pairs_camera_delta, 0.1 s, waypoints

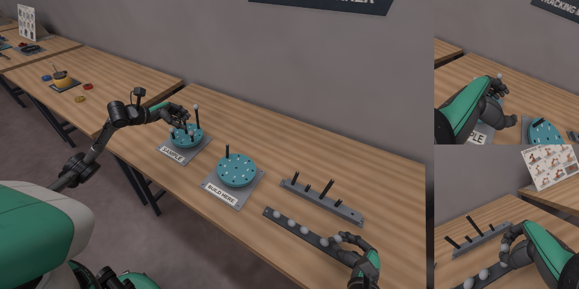R 336 263 547, -18 -14 97, 97 -19 15, 18, tips 15 31 124, 24 62 125, 7 65 125, -10 41 57, -21 41 52. L -118 -86 724, 82 44 35, -8 71 -70, 52, tips 15 -14 125, 21 -80 126, 4 -81 125, -12 -81 122, -27 -83 109. Base. Camera 652, -3 -70 -71

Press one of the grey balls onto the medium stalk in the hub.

R: position x=-22 y=-21 z=+11 rotation rx=+0.0 ry=-0.5 rz=-0.7 grip=-14 thumb thumb_x=+0 thumb_y=+8 thumb_z=-1 index index_x=+0 index_y=-3 index_z=-1 middle middle_x=+0 middle_y=-5 middle_z=-2 ring ring_x=+0 ring_y=+0 ring_z=-1 little little_x=+0 little_y=+0 little_z=+1 | L: position x=+0 y=+0 z=+0 rotation rx=-0.6 ry=-0.3 rz=+0.3 grip=+1 thumb thumb_x=+0 thumb_y=+1 thumb_z=+0 index index_x=+0 index_y=+0 index_z=+0 middle middle_x=+0 middle_y=+0 middle_z=+0 ring ring_x=+0 ring_y=+0 ring_z=+0 little little_x=-1 little_y=-1 little_z=+0 | base forward=+0 left=+0 turn_left=+0.0
